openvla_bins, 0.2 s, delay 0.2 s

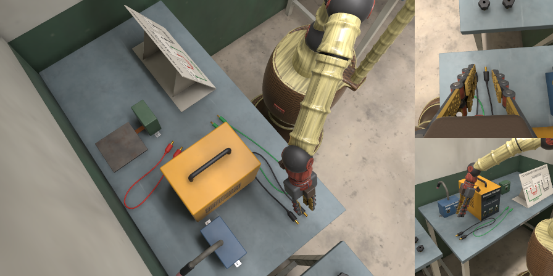R 323 231 1096, 28 64 72, -82 55 -17, 31. Base. Camera 2136, -4 -34 -94

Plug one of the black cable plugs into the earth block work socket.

128 133 140 128 128 128 61 128 128 128
